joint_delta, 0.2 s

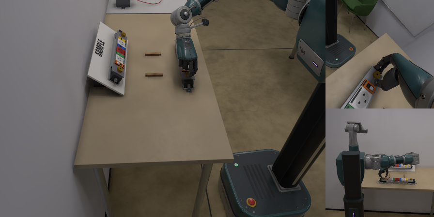R joints 84 74 -103 104 -57 61 99, 418 -244 68, 0 1 -100, -11 99 1, 29, tips 12 24 124, 25 67 125, 6 71 125, -10 42 57, -22 41 52. Torso joints 631. Base. Camera 673 644 744, -11 -70 -70, -99 14 2

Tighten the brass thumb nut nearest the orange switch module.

R534523523529502543536512t502494500i499509500m501504500r500499506l501499505 B500500500
